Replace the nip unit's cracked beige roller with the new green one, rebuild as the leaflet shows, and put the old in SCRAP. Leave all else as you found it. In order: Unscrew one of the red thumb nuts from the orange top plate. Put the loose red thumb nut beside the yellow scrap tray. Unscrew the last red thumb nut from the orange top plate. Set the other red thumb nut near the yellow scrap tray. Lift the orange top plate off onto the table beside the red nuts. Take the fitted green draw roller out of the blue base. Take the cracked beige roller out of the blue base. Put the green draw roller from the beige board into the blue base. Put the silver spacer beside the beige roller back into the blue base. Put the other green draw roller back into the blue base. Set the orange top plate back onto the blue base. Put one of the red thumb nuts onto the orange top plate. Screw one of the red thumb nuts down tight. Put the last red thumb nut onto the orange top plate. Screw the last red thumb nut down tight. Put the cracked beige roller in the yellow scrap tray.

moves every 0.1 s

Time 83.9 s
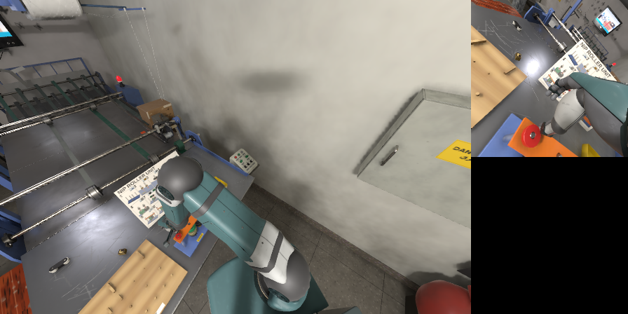C544 R417701327500600500411500546055t506513623i524583625m506583625e470565303

R509501480t511500501
R519501487t510495501
R524501497500502500500t506491501
R523501508500504500500t501489501
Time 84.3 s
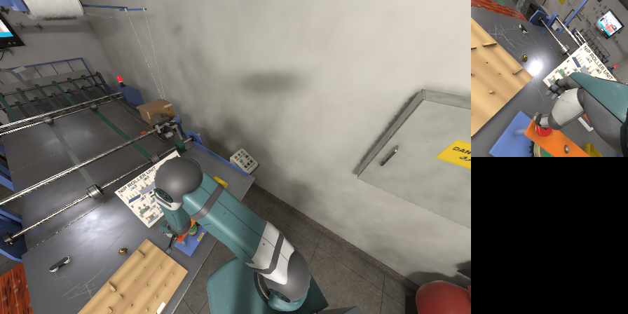C544 R422701323500600500411500545049t523518624i524583625m506583625e471563303

R516501517500505500500t495489501
R504500521500505500500t492492500
R493500521t491498500
R483500513t490504500
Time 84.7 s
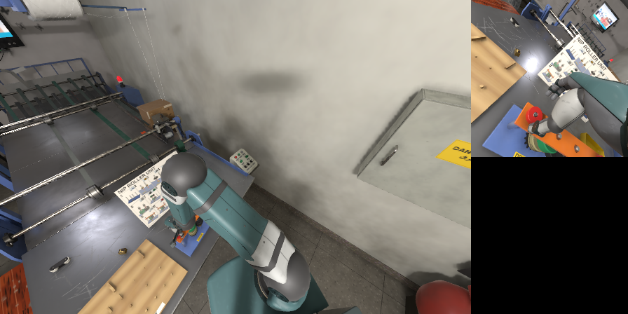C544 R424701330500600500414500550068t519500624i524583625m506583625e472564306

R478499504501498500500t493509500
R479499493500496500500t498512500
R485499485500496501500t505512501
R498500480500497501500t510509501
